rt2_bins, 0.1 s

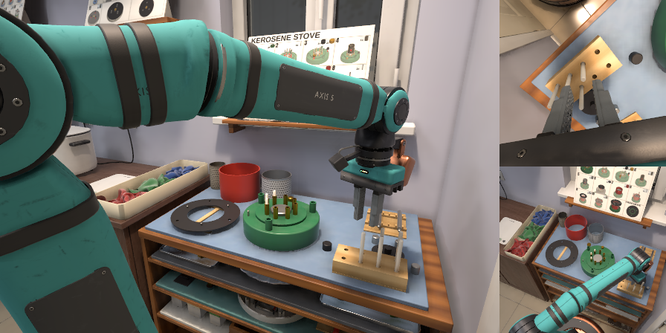R 477 -117 159, 0 0 -100, 28 96 0, 26. Camera -87 -268 449, 73 61 -31, 63 -78 -3

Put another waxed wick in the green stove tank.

0 128 128 120 128 128 128 195
